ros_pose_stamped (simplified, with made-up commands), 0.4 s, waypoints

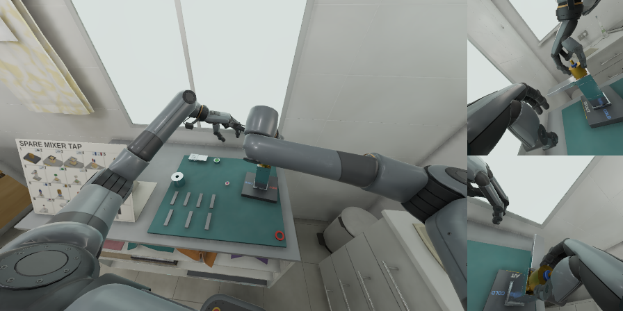R 573 16 207, 1 0 -100, 92 -38 1, 34, tips 16 20 123, 26 69 124, 6 71 125, -14 43 56. L 660 178 204, 13 -32 -94, -35 87 -35, 47, tips 17 -15 124, 26 -78 125, 6 -78 125, -13 -41 66. Base. Head 15 43. Camera 131 21 599, 71 19 -68, 26 -97 0
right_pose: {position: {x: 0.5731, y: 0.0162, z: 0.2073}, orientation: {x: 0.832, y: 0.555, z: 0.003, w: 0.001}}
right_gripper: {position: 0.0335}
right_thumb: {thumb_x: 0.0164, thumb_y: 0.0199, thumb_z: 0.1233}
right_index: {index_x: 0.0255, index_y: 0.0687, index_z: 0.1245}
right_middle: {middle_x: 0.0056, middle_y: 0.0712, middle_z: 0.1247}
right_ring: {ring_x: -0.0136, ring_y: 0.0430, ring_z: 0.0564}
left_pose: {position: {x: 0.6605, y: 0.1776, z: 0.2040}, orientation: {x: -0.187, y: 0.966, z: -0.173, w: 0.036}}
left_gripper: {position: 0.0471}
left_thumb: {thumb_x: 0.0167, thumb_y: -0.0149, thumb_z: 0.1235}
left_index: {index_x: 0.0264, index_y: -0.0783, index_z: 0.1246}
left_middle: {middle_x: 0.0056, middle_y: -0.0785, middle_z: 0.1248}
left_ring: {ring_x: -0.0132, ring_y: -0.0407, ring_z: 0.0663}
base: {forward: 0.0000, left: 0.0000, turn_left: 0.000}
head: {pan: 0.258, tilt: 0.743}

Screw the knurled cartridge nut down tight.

right_pose: {position: {x: 0.5724, y: 0.0167, z: 0.2072}, orientation: {x: 0.823, y: 0.569, z: 0.003, w: 0.001}}
right_gripper: {position: 0.0352}
right_thumb: {thumb_x: 0.0156, thumb_y: 0.0182, thumb_z: 0.1235}
right_index: {index_x: 0.0255, index_y: 0.0698, index_z: 0.1245}
right_middle: {middle_x: 0.0056, middle_y: 0.0722, middle_z: 0.1247}
right_ring: {ring_x: -0.0135, ring_y: 0.0432, ring_z: 0.0564}
left_pose: {position: {x: 0.6603, y: 0.1776, z: 0.2041}, orientation: {x: -0.187, y: 0.966, z: -0.173, w: 0.036}}
left_gripper: {position: 0.0470}
left_thumb: {thumb_x: 0.0168, thumb_y: -0.0149, thumb_z: 0.1235}
left_index: {index_x: 0.0267, index_y: -0.0784, index_z: 0.1246}
left_middle: {middle_x: 0.0056, middle_y: -0.0779, middle_z: 0.1248}
left_ring: {ring_x: -0.0133, ring_y: -0.0407, ring_z: 0.0664}
